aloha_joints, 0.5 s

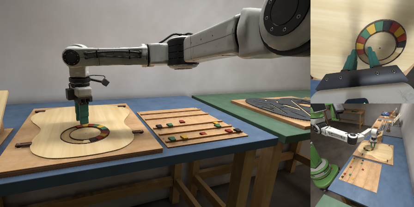R joints 10 80 -92 85 80 -87 -28, 884 260 41, 1 0 -100, -98 -21 -1, 34. Torso joints 425. Base. Camera 167 315 295, 87 -42 -27, -43 -90 4
[0.183, 1.402, -1.608, 1.477, 1.397, -1.515, -0.482, 0.36, 0.425, 0.000, 0.000, 0.000]

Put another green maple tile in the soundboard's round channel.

[0.520, 1.413, -1.622, 1.813, 1.397, -1.559, -0.393, 0.35, 0.425, 0.000, 0.000, 0.000]
